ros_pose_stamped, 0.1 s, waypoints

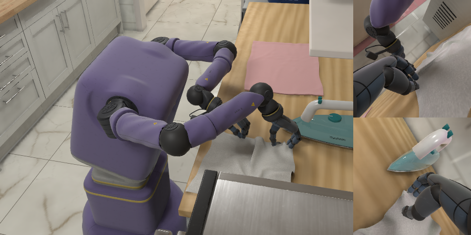R 693 -199 923, -5 -16 -99, 97 24 -9, 36, tips 17 15 105, 26 66 107, 7 66 107. L 560 -179 922, 55 -16 -82, -78 25 -57, 2, tips 17 -31 106, 26 -49 107, 7 -49 107. Camera 656 -1144 1730, -25 76 -61, 96 27 -6
right_pose: {position: {x: 0.6934, y: -0.1986, z: 0.9226}, orientation: {x: 0.610, y: 0.788, z: -0.080, w: 0.028}}
right_gripper: {position: 0.0359}
right_thumb: {thumb_x: 0.0168, thumb_y: 0.0146, thumb_z: 0.1052}
right_index: {index_x: 0.0263, index_y: 0.0661, index_z: 0.1067}
right_middle: {middle_x: 0.0072, middle_y: 0.0661, middle_z: 0.1067}
left_pose: {position: {x: 0.5598, y: -0.1790, z: 0.9219}, orientation: {x: -0.565, y: 0.769, z: -0.239, w: 0.181}}
left_gripper: {position: 0.0021}
left_thumb: {thumb_x: 0.0168, thumb_y: -0.0314, thumb_z: 0.1060}
left_index: {index_x: 0.0263, index_y: -0.0491, index_z: 0.1065}
left_middle: {middle_x: 0.0072, middle_y: -0.0491, middle_z: 0.1065}

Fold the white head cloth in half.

right_pose: {position: {x: 0.6908, y: -0.1976, z: 0.9102}, orientation: {x: 0.607, y: 0.790, z: -0.081, w: 0.029}}
right_gripper: {position: 0.0362}
right_thumb: {thumb_x: 0.0169, thumb_y: 0.0144, thumb_z: 0.1052}
right_index: {index_x: 0.0263, index_y: 0.0663, index_z: 0.1067}
right_middle: {middle_x: 0.0072, middle_y: 0.0663, middle_z: 0.1067}
left_pose: {position: {x: 0.5591, y: -0.1791, z: 0.9105}, orientation: {x: -0.563, y: 0.771, z: -0.237, w: 0.180}}
left_gripper: {position: 0.0031}
left_thumb: {thumb_x: 0.0162, thumb_y: -0.0304, thumb_z: 0.1061}
